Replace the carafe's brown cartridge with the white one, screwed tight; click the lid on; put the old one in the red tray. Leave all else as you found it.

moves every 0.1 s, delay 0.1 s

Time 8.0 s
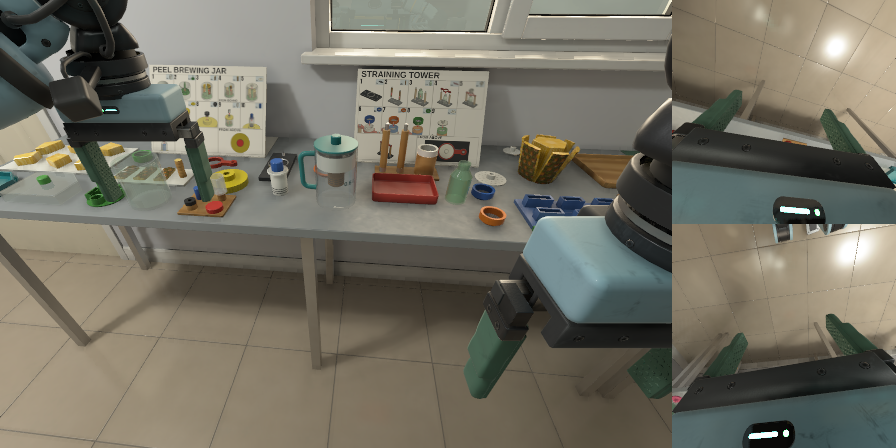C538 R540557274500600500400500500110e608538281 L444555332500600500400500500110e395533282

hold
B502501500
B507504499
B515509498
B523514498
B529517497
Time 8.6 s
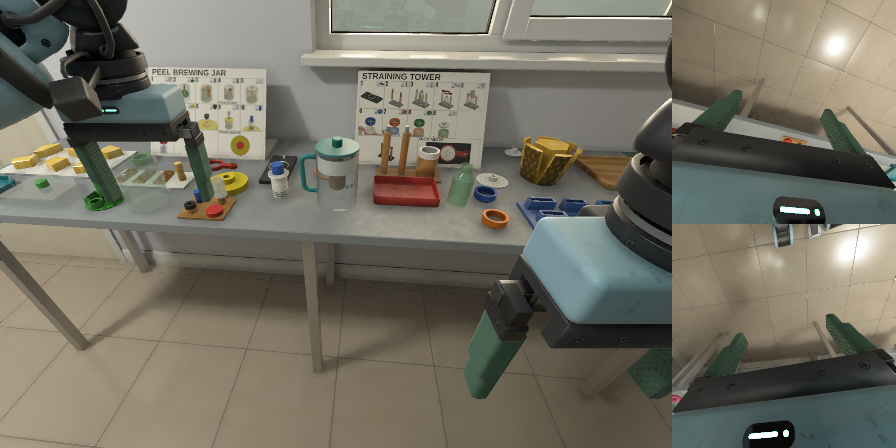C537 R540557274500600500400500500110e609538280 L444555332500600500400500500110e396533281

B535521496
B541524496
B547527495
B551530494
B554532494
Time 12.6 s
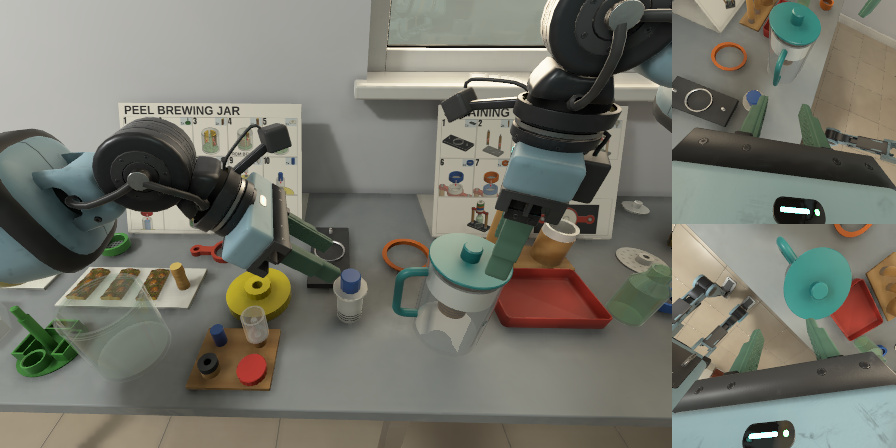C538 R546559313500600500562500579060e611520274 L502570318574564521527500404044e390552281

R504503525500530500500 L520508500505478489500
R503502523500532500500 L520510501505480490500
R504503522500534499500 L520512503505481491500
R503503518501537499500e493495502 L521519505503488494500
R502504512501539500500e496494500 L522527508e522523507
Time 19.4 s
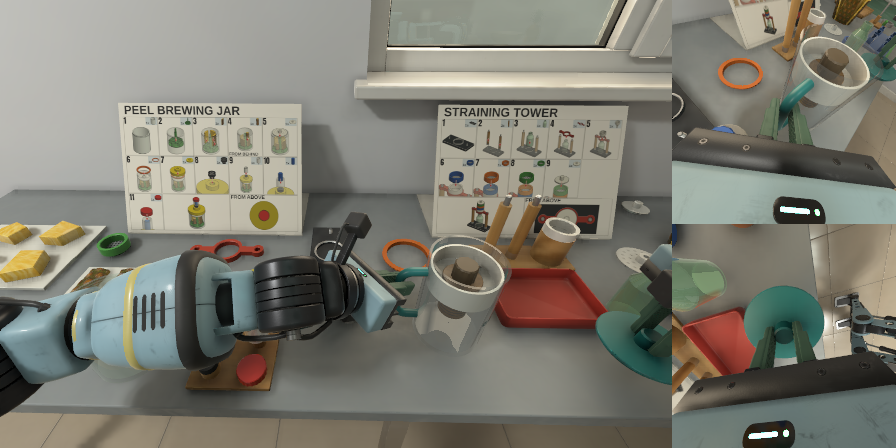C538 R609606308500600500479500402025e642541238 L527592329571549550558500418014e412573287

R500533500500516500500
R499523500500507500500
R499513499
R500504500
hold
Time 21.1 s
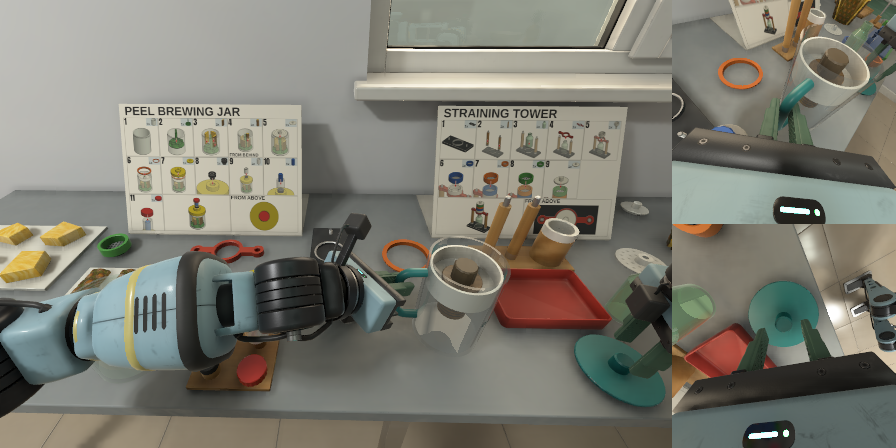C538 R607600309500600500469500405047e641541239 L527593329571549550558500418014e412573287

R474460509e491482517
R465467511500499500500e487482524 Le500499501
R460474512e484483527
R457477514
R456479514
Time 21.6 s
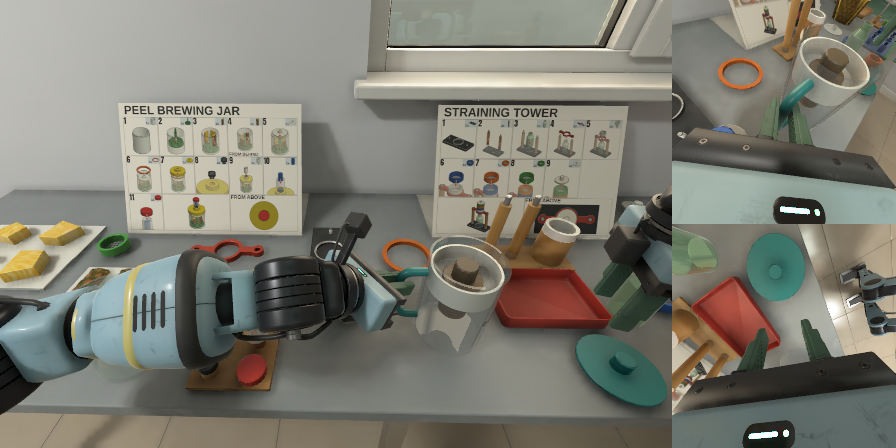C538 R588584314500600500470500405047e634530252 L527591329571549550558500418014e412572287

R455479513500499500500
R456479513
R456479513
R456479513e469482526
R455481513500499501500e467482524
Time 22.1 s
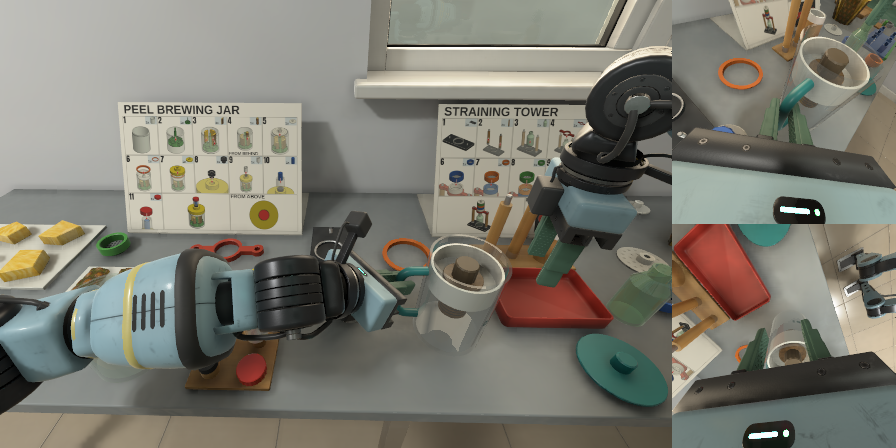C538 R563572322500600500471500404047e619521268 L527592329571549550558500418014e412572287

R455484514
R464496512500499500500
R480514506
R493526502
R499529501
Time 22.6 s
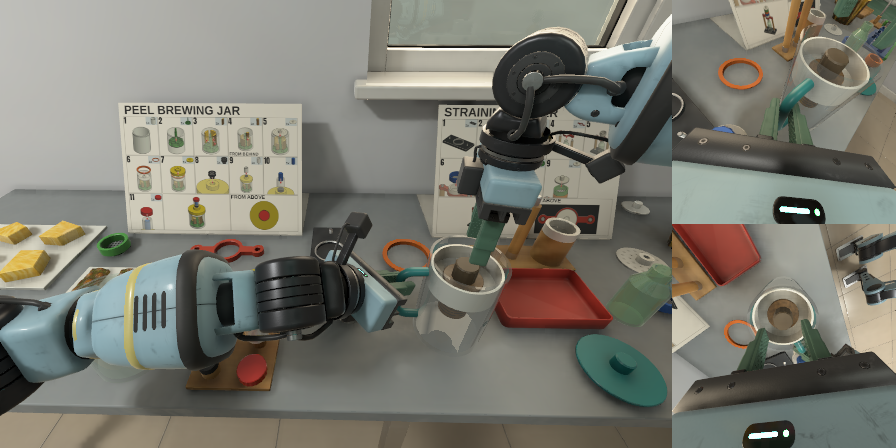C538 R548575326500600499473499404047e607520277 L527592329571549550558500418014e412572287

R500526501
R500523500
R500516500
R501507500
hold
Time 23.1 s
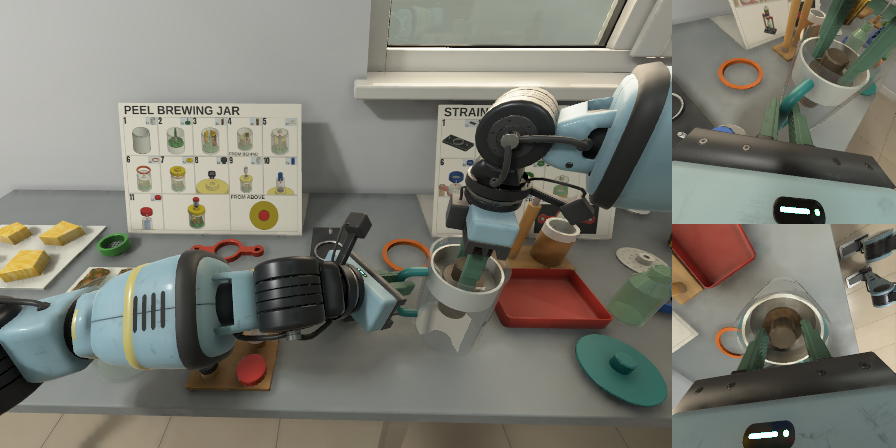C538 R548585327500600500472500404047e608525278 L527592329571549550558500418014e412572287

R500500500
hold
R500500500500500500460
R500500500500500500460
R500500500500500500460
R500500500500500500466
hold
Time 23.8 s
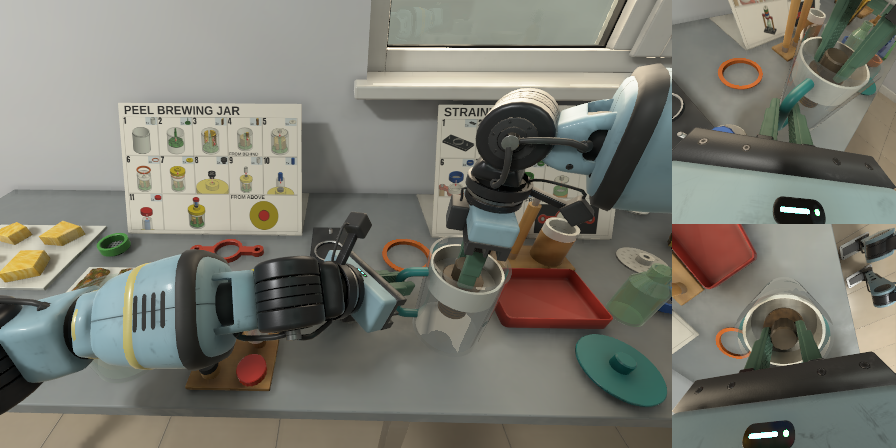C538 R548585327500600500472500404033e608525278 L527592329571549550557500418014e412572287

hold
R500499500500491500500
R500499500500475500500
R500499500500461500500e501502500
R500499499500453500500e501502500
R500499499500449500500e502504500
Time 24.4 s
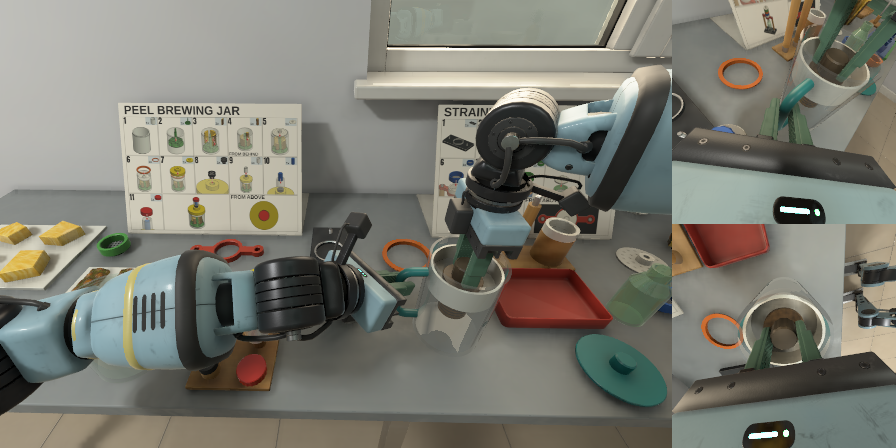C538 R548585327500600500525500403033e608526278 L527592329571549550558500418014e412572287

R500499499500448500500e501505501
R500499499500449500500e501505501
R500499499500449500500e500504501
R500499499500448500500e500504501
R500499499500448500500e500504501
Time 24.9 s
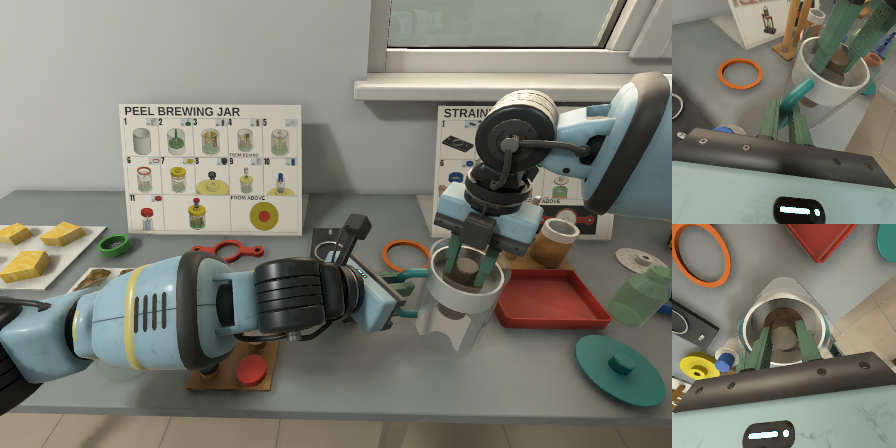C538 R548585327500600500591500458033e608529279 L527592329572549550557500418014e412572287

R500499499500448500500e500504501
R500499499500448500500e500504501
R500499499500449500500e500504501
R500499499500449500500e500504501
R500499499500448500500e501503500
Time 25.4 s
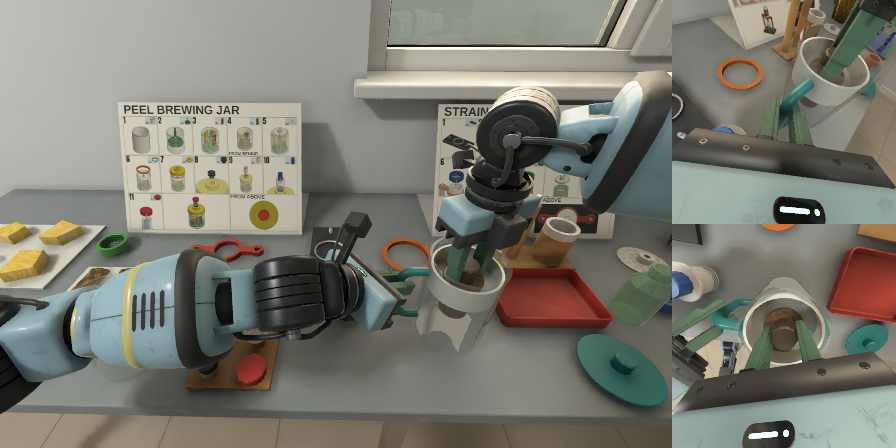C538 R547584326500600500579500561033e609531279 L527591329572549550557500418014e412572287

R500499499500448500500
R500499499500448500500
R500499500500448500500
R500499500500448500500
R500499500500449500500e500500500
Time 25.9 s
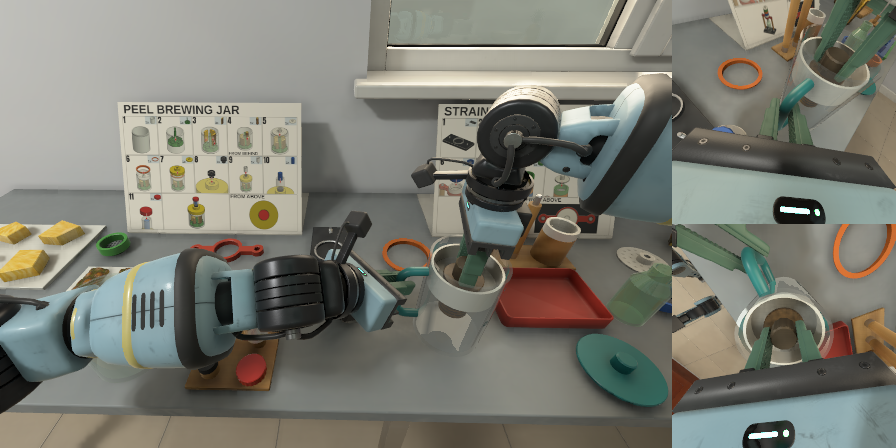C538 R547584326500600500502500600033e609534280 L527592329572549550557500418014e412572287

R500498500500449500500
R500498500500448500500
R501498499500448500500
R501498499500449500500
R500498500500449500500e500500500
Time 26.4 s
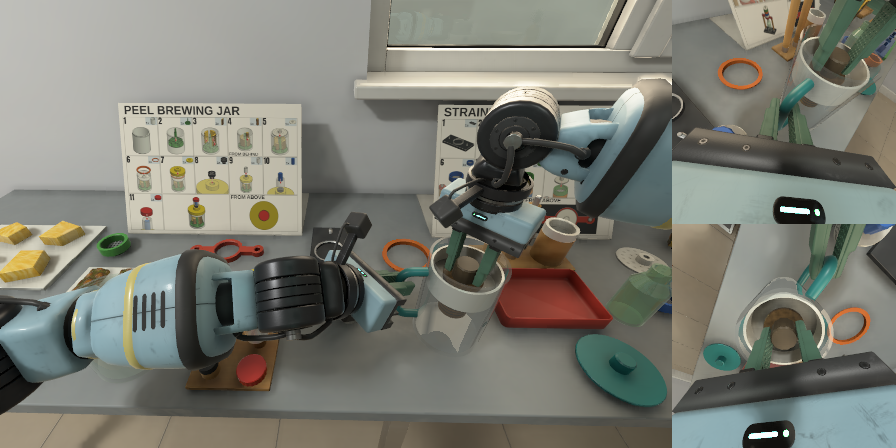C538 R548584326500600500417500556033e609536280 L527592329572549550557500418014e412572287

R500498500500448500500e500499500
R500498500500448500500e500501500 L500500500
R500498500500449500500e500502500
R500498499500451500500
R500498499500455500500
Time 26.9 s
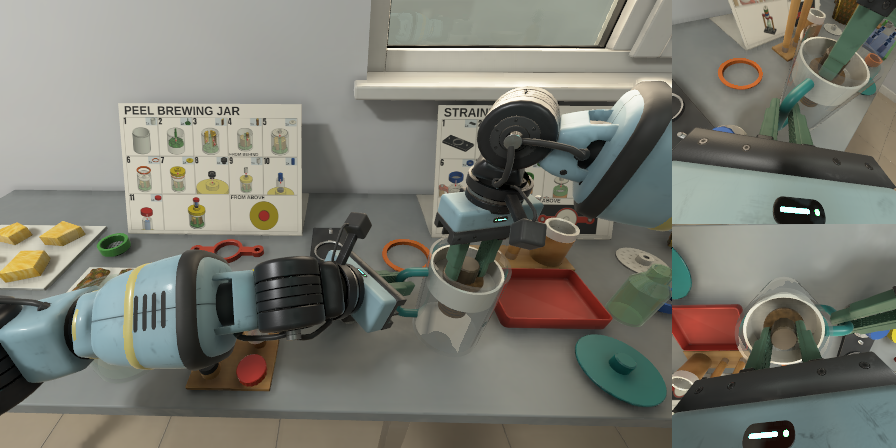C538 R548584326500600500411500454033e609537280 L527592329572549550557500418014e412572287

R500499499500467500500
R500499499500485500500
R500499500500496500500
hold
hold
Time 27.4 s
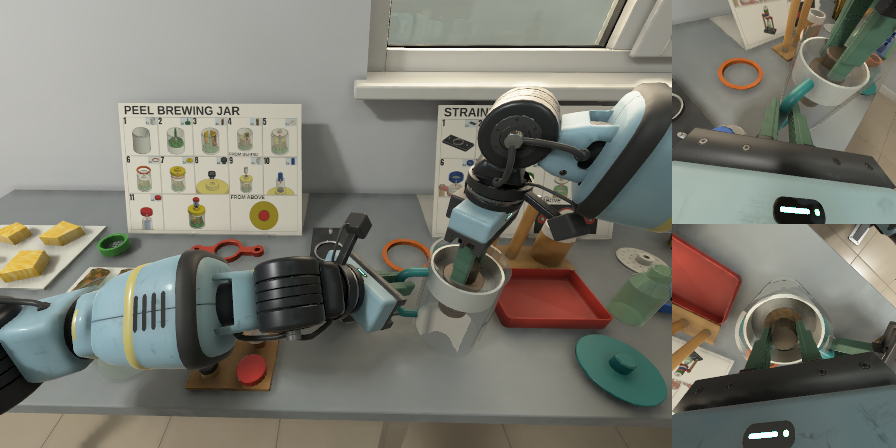C538 R548584327500600500429500430033e609538280 L527592329571549550557500418014e412572287

R500499499500501500515
R500499499500501500512
R500499500500500500500
hold
R500501500500509500500
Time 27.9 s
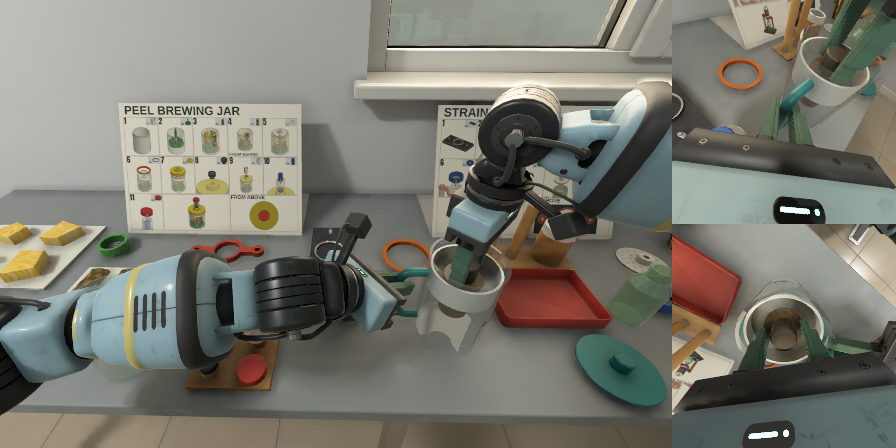C538 R548584327500600500429500430045e609537280 L527592329571549550557500418014e412572287

R500501500500525500500
R500501500500538500500e501496499
R500500500500547500500e500494499
R500499500500551500500e500496500
R500500500500552500500e500497500
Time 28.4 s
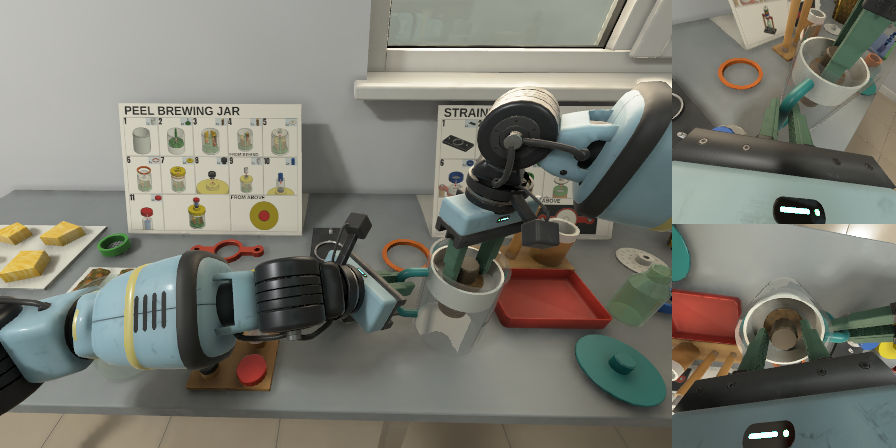C538 R548584327500600500401500486045e609536280 L527593329571549550557500418014e412572287

R500500500500552500500e500497499
R500499500500551500500e500496499
R500500500500551500500
R500500501500552500500
R500500500500552500500
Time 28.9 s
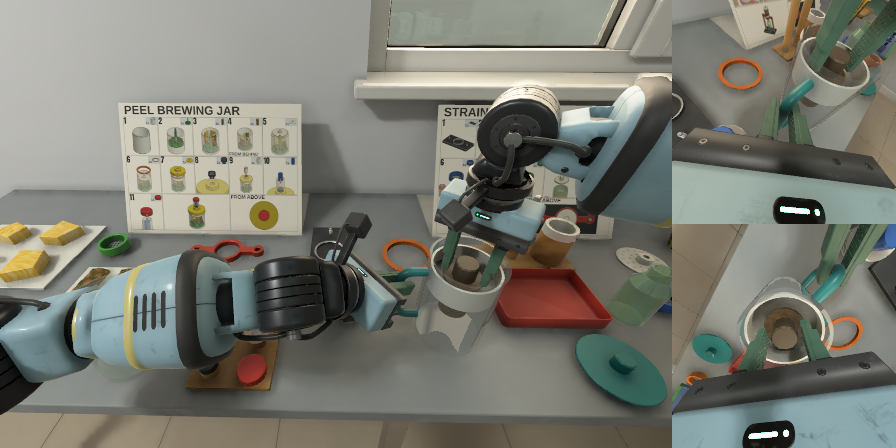C538 R548584326500600500434500575045e609534280 L527592329571549550558500418014e412572287

R500500500500552500500e500495499
R501500500500552500500e500494499
R500500500500552500500e500496499
R500501500500552500500e500496499
R500500500500552500500
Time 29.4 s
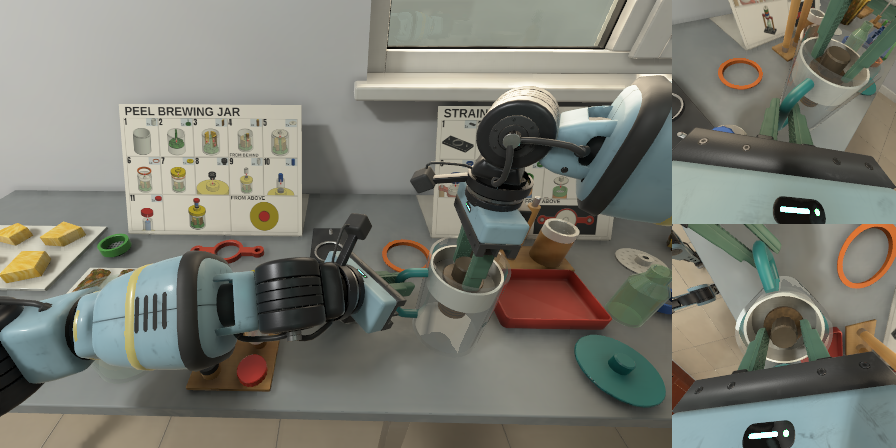C538 R548584326500600499527500596045e609532279 L527592329571549550558500418014e412572287

R500499500500552500500
R500500500500552500500
R500499501501552500500
R500500500500551500500e499493499
R500500500500551500500
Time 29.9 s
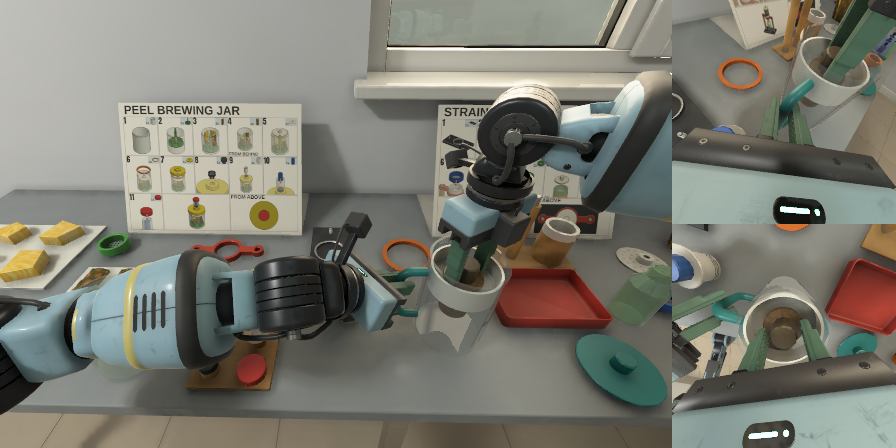C538 R548584327500600500596500529045e609530279 L527592329571549550558500418014e412572287

R501500500500552500500
R500500500500552500500
R500500500500552500500
R500500500500552500500e499493499
R500500500500552500500e498492499
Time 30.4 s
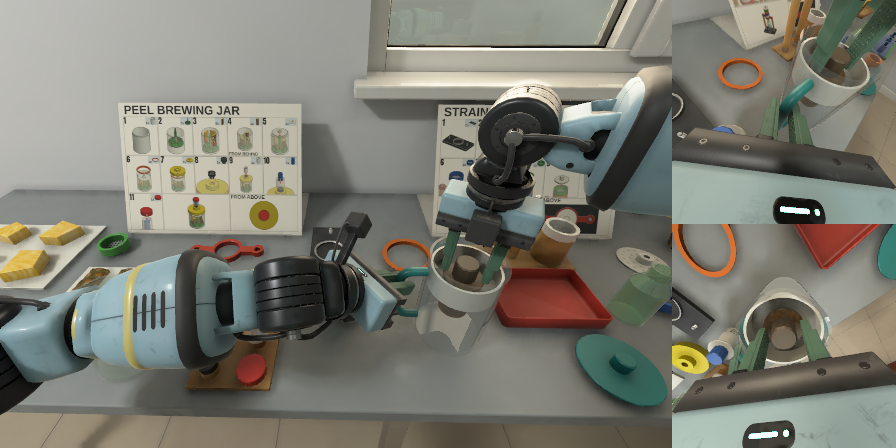C538 R548584327500600500570500428045e608528279 L527592329571549550558500418014e412572287

R500500500500552500500e498493499
R500500500499551500500
R500499500500549500500
R500500500500545500500
R501500500500533500500
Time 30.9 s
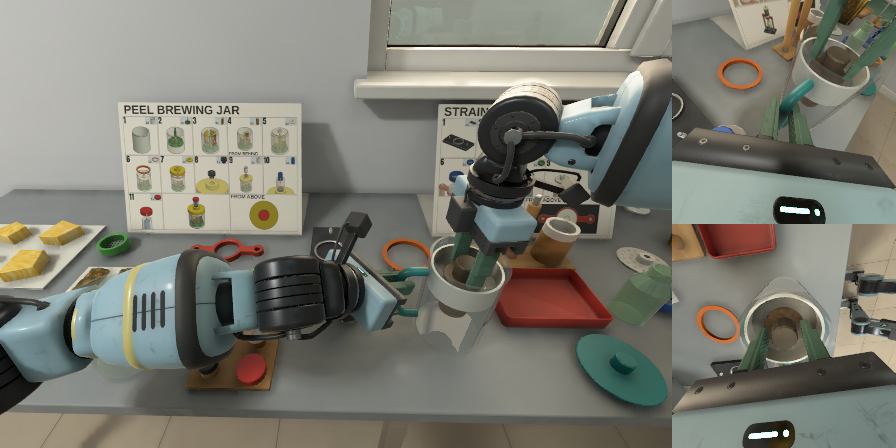C538 R548584327500600500491500400045e608524278 L527592329571549550558500418014e413572287

R500500501500515500500
R500500500
hold
R500500500500500500500
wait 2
R500500500500500500460
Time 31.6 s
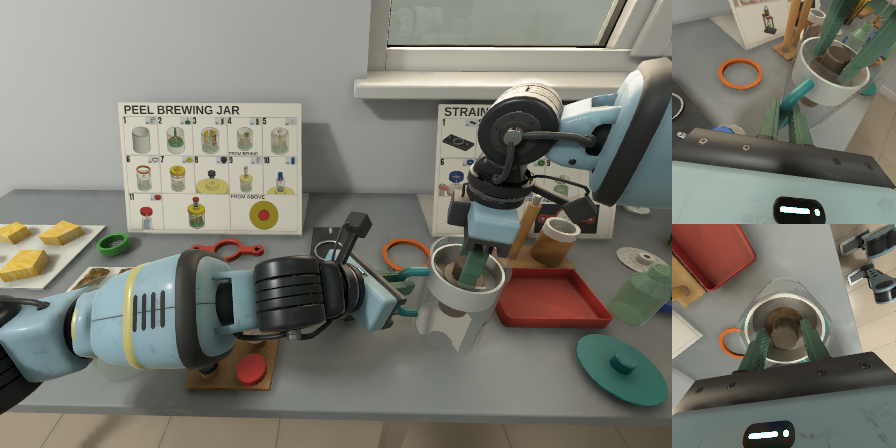C538 R548584327500600500469500405045e608524278 L527592329571549550558500418014e412572287

R500500500500500500460
R500500500500500500461
hold
R501500500500491500500
R501500500500475500500
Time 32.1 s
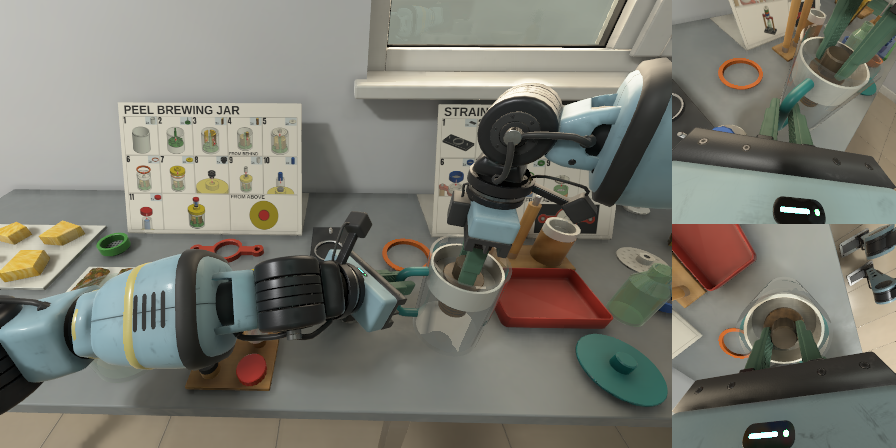C538 R548584327500600500471500404033e608524278 L527592329571549550558500418014e413572287

R500500500500462500500e500502501
R500500500500453500500e500502501
R500500500500449500500e501504501
R500500500500448500500e501505501
R500500500500448500500
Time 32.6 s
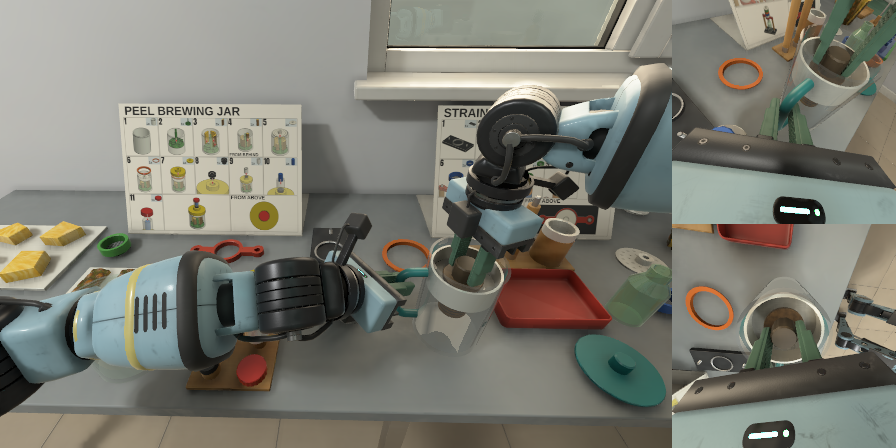C538 R548584327500600500550500413033e608527279 L528593329571549550558500418014e413573287

R501500500500449500500
R501500500500449500500
R501500500500448500500
R501500499500448500500e500501500
R501500499500448500500
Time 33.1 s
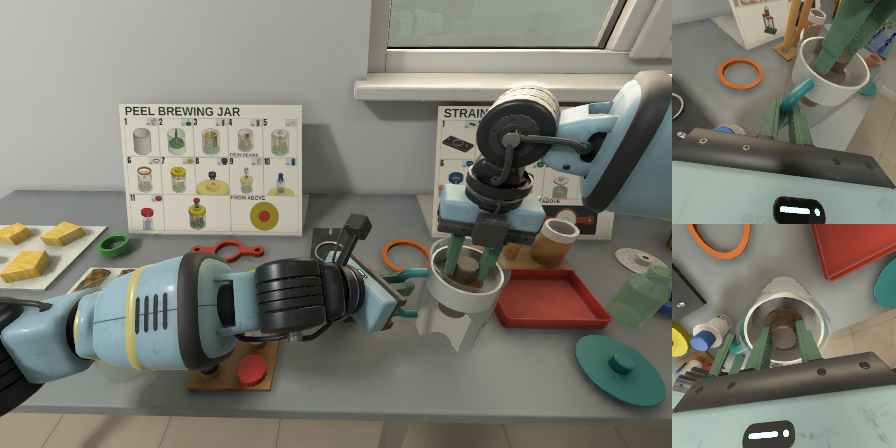C538 R548584327500600500600500495033e608530279 L528592329571549550558500418014e413573287

R501500500500448500500
R501500500500448500500
R501500500500448500500
R501500500500449500500e501502500
R501500500500448500500e501502500
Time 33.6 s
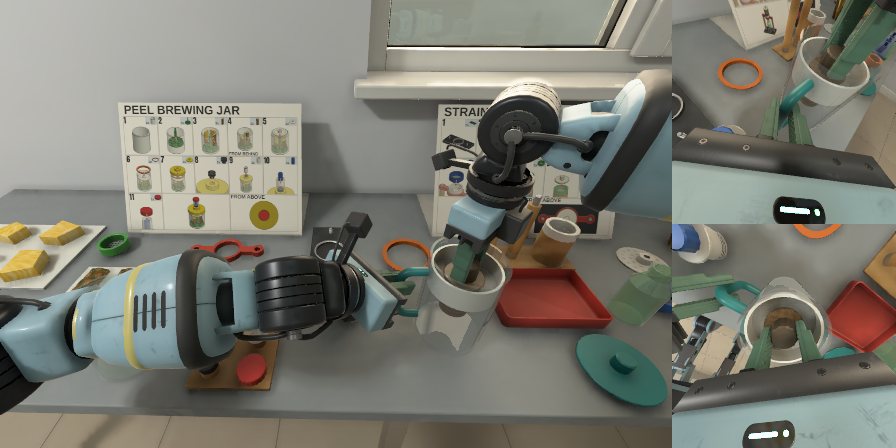C538 R548583327500600500559500581033e609532279 L528592329571549550558500418014e413572287

R501500500500448500500e501503500
R501500500500448500500e501504500
R501500500500448500500e501504500
R501500500500449500500e501503500
R501500501500449500500e501503500
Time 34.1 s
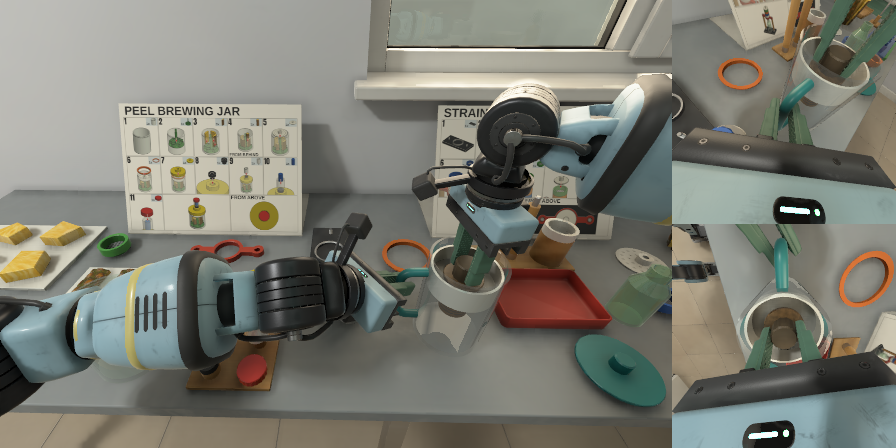C538 R548584327500600500464500593033e609534280 L528592329571549550558500418014e413572287

R501500501500448500500e500502500
R501500501500448500500
R501500501500448500500
R501500501500448500500
R501500501500448500500e500501500
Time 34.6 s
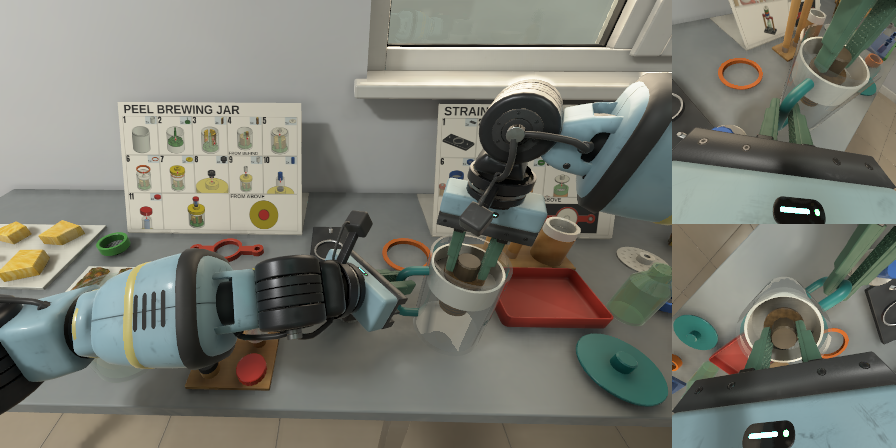C538 R548583326500600500401500511033e609535280 L528592329571549550558500418014e413572287

R501500501500448500500
R501500501500451500500
R500500501500455500500
R500500501500467500500
R500500501500485500500
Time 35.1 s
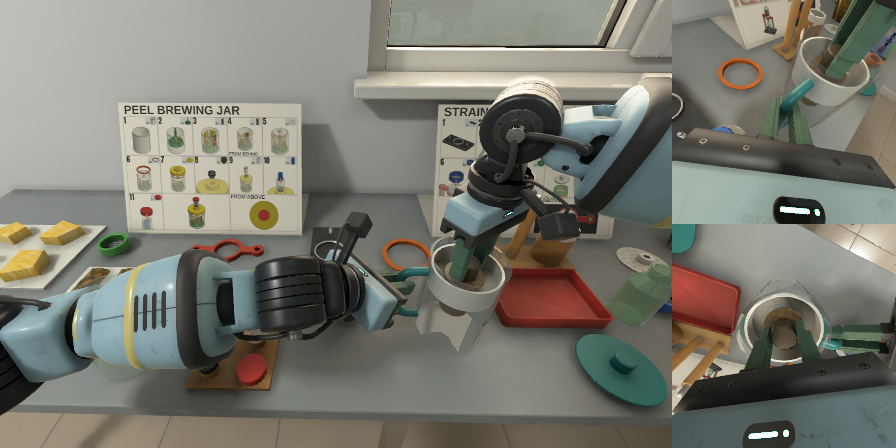C538 R548583327500600500426500432033e609537280 L528592329571549550558500418014e413572287

hold
hold
R500500500500501500514
R500500500500501500512
hold
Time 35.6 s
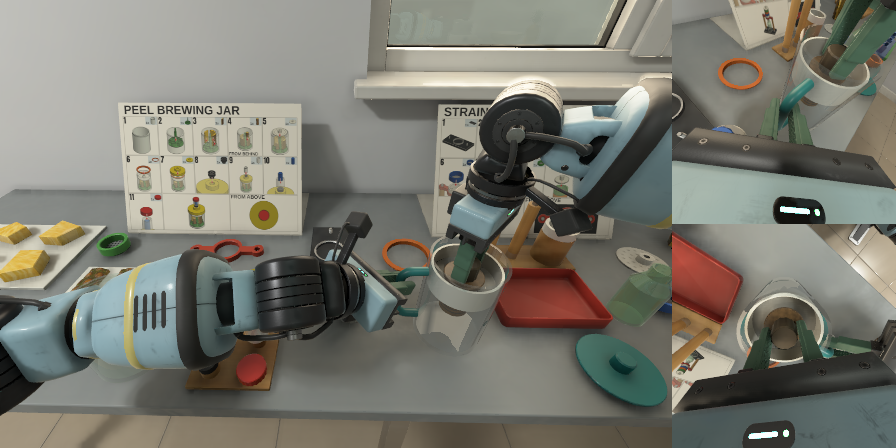C538 R548583327500600500429500430047e609537280 L528592329571549550558500418014e413572287

hold
R500500500500502500500
R500500500500513500500
R500500500500526500500e501495499
R500500500500535500500
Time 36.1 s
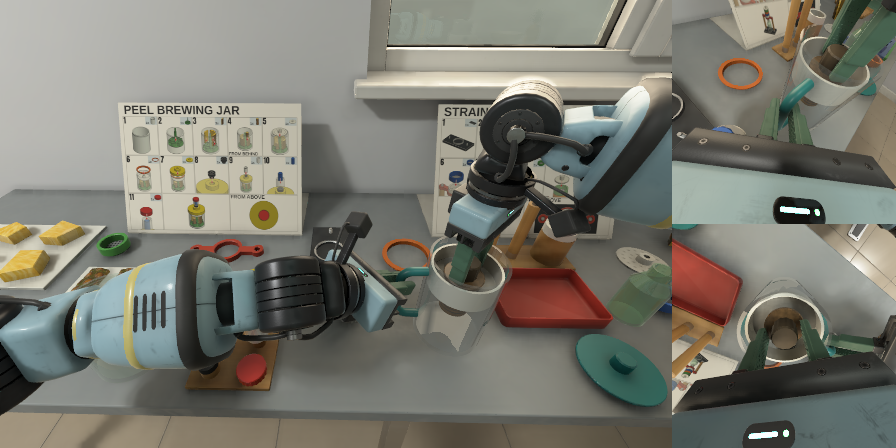C538 R548583327500600500416500446045e609537280 L528592329571549550558500418014e413572287

R500500500500540500500
R500500500500541500500
R500500500500541500500
R500500500500541500500e500496500
R499500500500541500500e499495499
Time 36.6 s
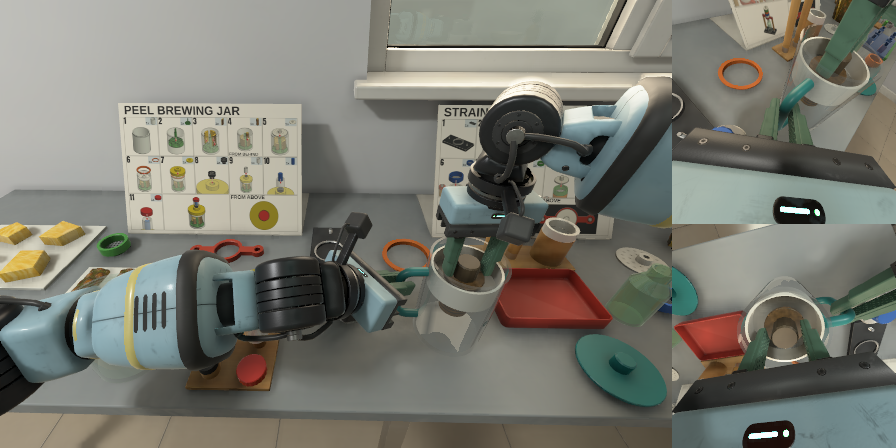C538 R548584327500600500402500521045e609536280 L528593329571549550558500418014e413573287

R499500500500538500500e499496500
R500501500500533500500
R500499501500519500500
R500500500500506500500
hold
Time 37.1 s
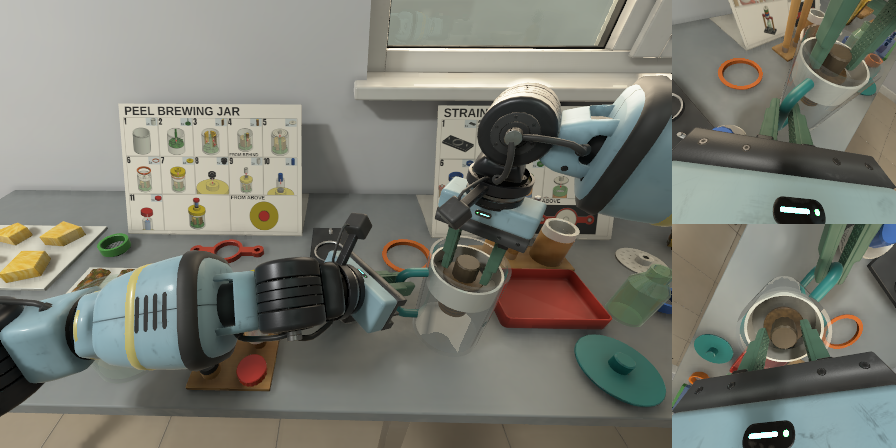C538 R548584327500600500422500563045e609535280 L528592329571549550558500418014e413572287

hold
R500500500500500500460
R500500500500500500460
R500500500500500500460
R500500500500500500490
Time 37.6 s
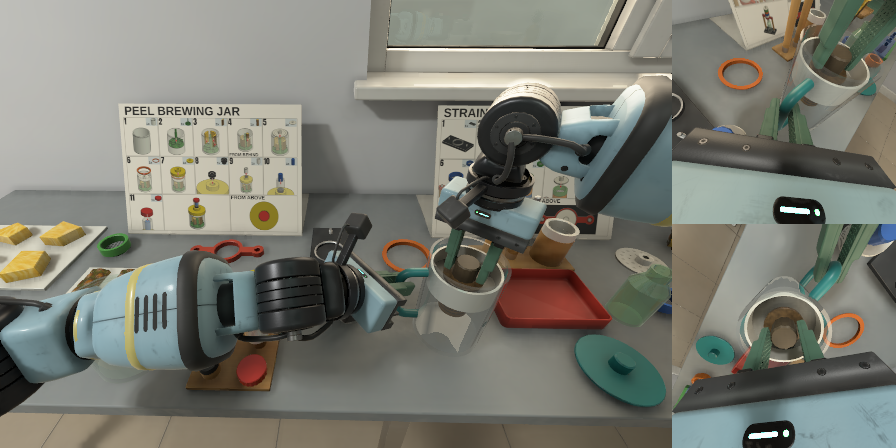C538 R548584327500600500423500563033e609535280 L528592329571549550558500418014e413572287

R500500500500497500490
R501500500500483500490
R501500500500468500500
R501499500500458500500
R501499500500452500500e500501500
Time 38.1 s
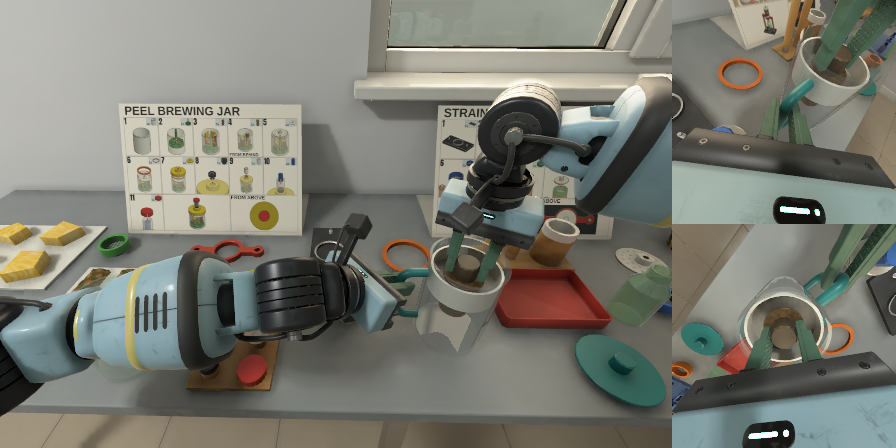C538 R548584327500600500403500525033e609536280 L528592329571549550558500418014e413572287

R501499500500450500500
R501498500500450500500
R501498500500454500500
R501498500500461500500
R500497500500477500500e500497500
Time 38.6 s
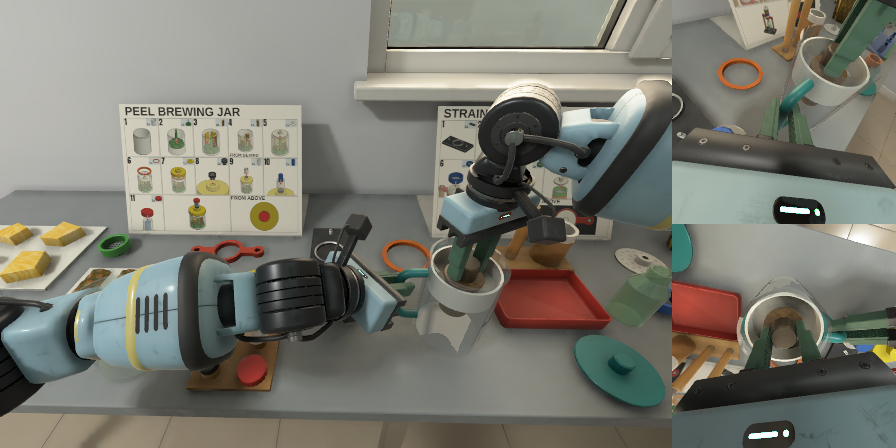C538 R548584327500600500415500447033e609538280 L528593329571549550558500418014e413573287

R500496500500492500500
R500495500
R500496500
R500497500
hold
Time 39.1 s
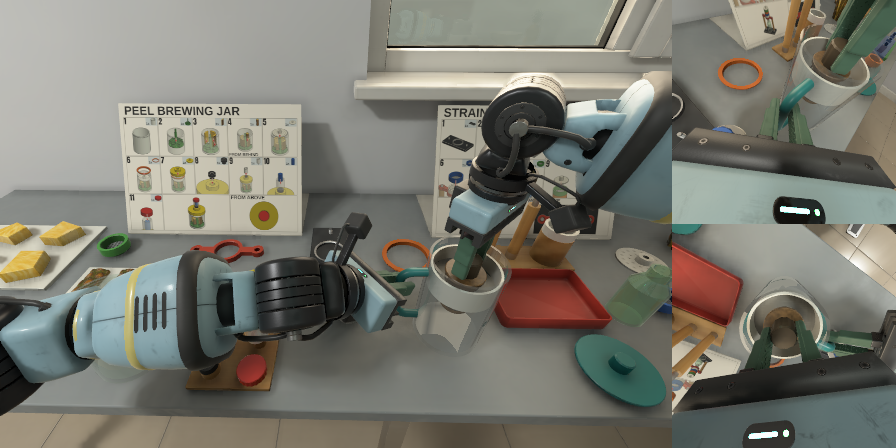C538 R548581327499600500424500436033e609536280 L528592329571549550558500418014e413572287

hold
hold
R499486500500503500500
R499471500500508500500
R500458500500511499500
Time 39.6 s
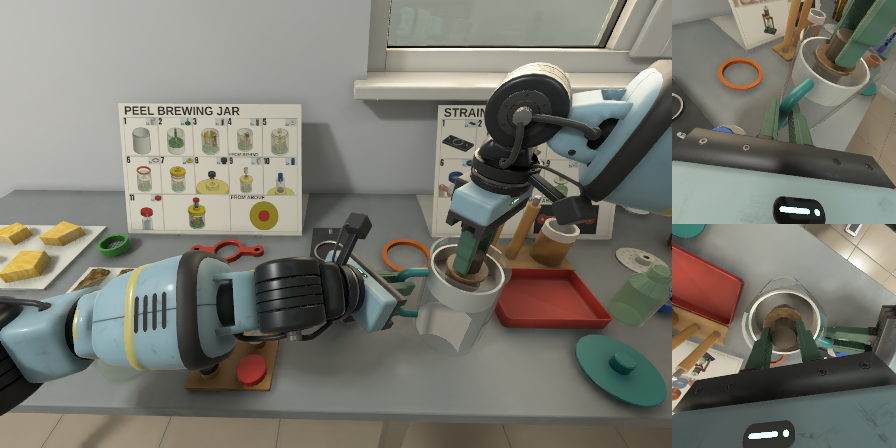C538 R548575327499600500420500440033e608533280 L528592329571549550558500418014e413572287

R502451499500513499500
R510450495500516500500
R521457489500517500500e511473484
R534473481500517500500e525478474
R543487476500516500500e535492469
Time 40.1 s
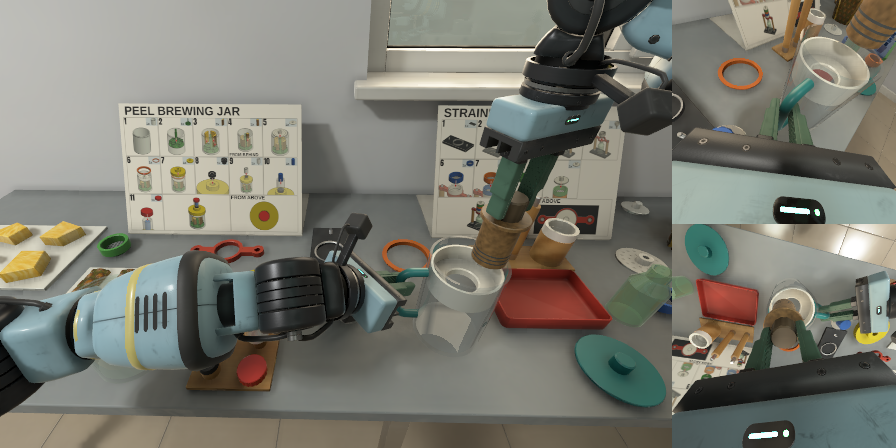C538 R557552322500600501406500466033e612521273 L528593329571549550558500418014e413572287

R547498474499516500500e537505468
R545506475499516500500e535510467
R535524481500518500500e530516471
R524538487500519500500
R512549493499517500500
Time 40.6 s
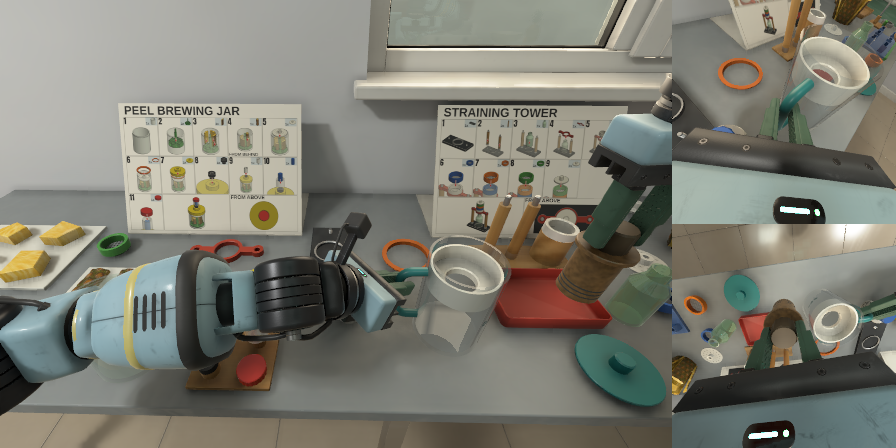C538 R578561310500600501400500499033e630527257 L527592329571549550558500418014e412572287

R503553498500515500500
R499554500500514500500
R499552500500514500500
R500546499500513500500
R501538499500510500500
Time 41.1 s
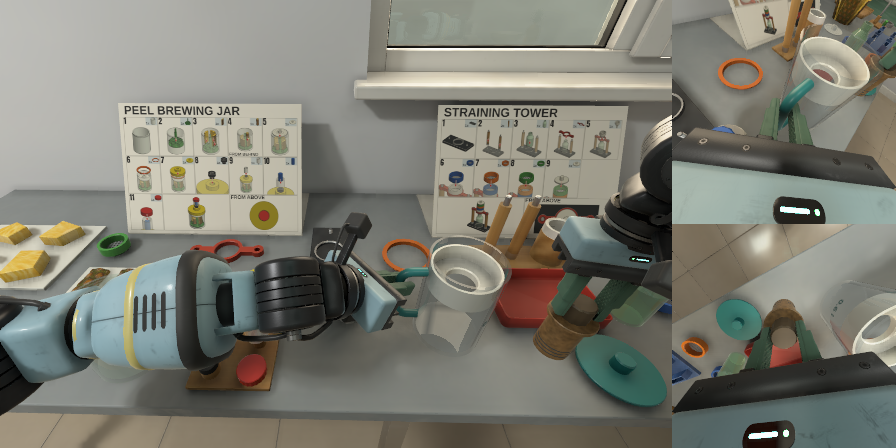C538 R579590309500600500404500527033e633539255 L527592329571549550558500418014e412572287

R501527500500506500500
R500517500
R499508500
hold
hold
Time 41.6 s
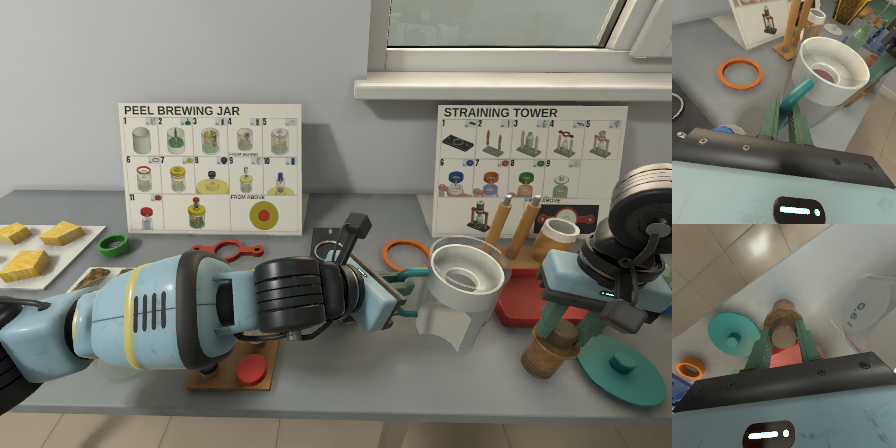C538 R579598310500600500405500532033e634542256 L527592329571549550558500418014e413572287

hold
R500501500500500500527 L500500500500500500530
hold
hold
hold
hold
